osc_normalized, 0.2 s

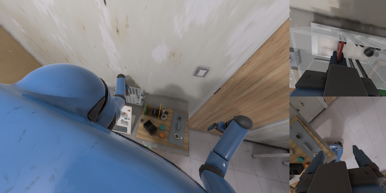R 547 -251 216, 0 0 -100, 0 -100 0, 94. L 457 604 94, 0 0 -100, 43 -90 0, 9. Base. Head 38 55. Camera 87 45 936, 45 35 -82, 62 -79 0

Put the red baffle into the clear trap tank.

[0.000, 0.000, 0.000, 0.000, 0.000, 0.000, -1.00, 0.000, 0.000, -0.026, 0.000, 0.000, 0.000, 1.00, 0.000, 0.000, 0.000, 0.000, 0.000]
